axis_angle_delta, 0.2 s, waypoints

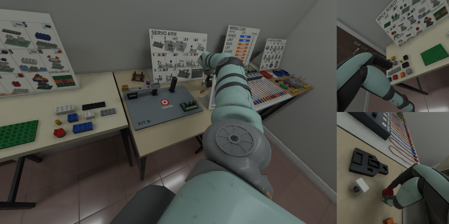R 333 -799 831, -3 -2 -100, -77 -64 4, 6, tips 13 26 104, 14 52 105, 5 37 55. L 492 251 1102, 0 0 -100, -100 0 0, 81, tips 13 10 103, 18 -89 104, 3 -90 105. Base. Head -49 41. Camera 175 -65 1261, 32 -57 -75, -73 -66 19

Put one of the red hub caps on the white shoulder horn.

right position: 0.2 2.8 3.0; rotation: -0.60 -0.02 -0.80 0.6; gripper: 0.0; thumb: 0.1 1.1 -0.3; index: 0.1 -1.0 -0.4; middle: 0.0 0.1 -0.3
left position: 0.0 0.0 0.0; rotation: -0.53 -0.78 -0.34 0.1
base: 0.0 0.1 0.0
head: 0.2 0.0
